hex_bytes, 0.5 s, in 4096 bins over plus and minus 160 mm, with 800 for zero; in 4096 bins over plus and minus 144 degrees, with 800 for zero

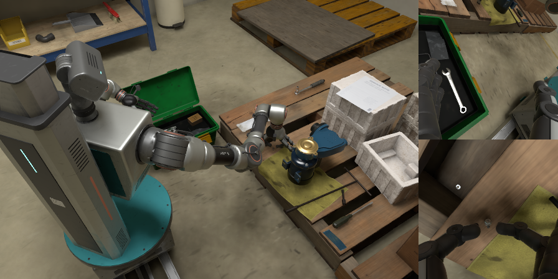R 273 1244 1119, 1 100 -1, 97 -2 -25, 19, tips 0 -19 129, 23 100 131, 0 18 131, -23 101 131. L -342 1061 1188, 80 51 -33, -9 -43 -90, 126, tips 0 76 145, 23 -74 147, 0 -74 147, -23 -74 147. Base. Camera 1399, -3 72 69, 100 4 0

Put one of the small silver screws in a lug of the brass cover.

7FB80F8B87FA7FD807D9A800800800800800800800800800800800800800800800800800800000800800800800800800800800800800800800800800800
